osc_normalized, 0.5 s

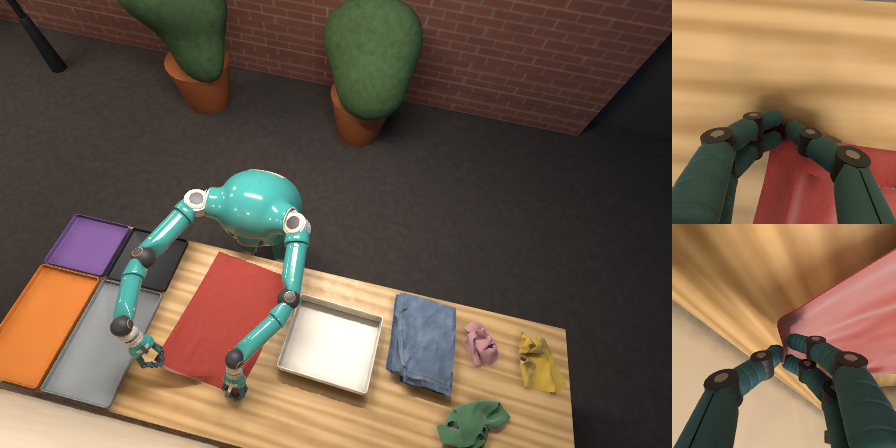R 758 -147 920, 31 38 -87, -89 44 -12, 0, tips 0 -8 147, 12 11 148, -12 5 148. L 796 166 823, 47 0 -88, 0 -100 0, 2, tips 0 10 145, 12 -9 147, -12 -10 146. Base. Camera 832 508 2483, -48 -7 -87, -23 97 5

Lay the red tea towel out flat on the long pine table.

[0.008, 0.006, 0.015, -0.002, -0.009, -0.005, 1.00, 0.000, 0.000, 0.000, 0.000, 0.000, 0.000, 0.000, 0.000, 0.000, 0.001, -0.001, -0.001, 0.000, 0.000, 0.000, 0.94, 0.000, 0.000, 0.000, 0.000, 0.000, 0.000, 0.000, 0.000, 0.000, 0.000, 0.000, 0.000]
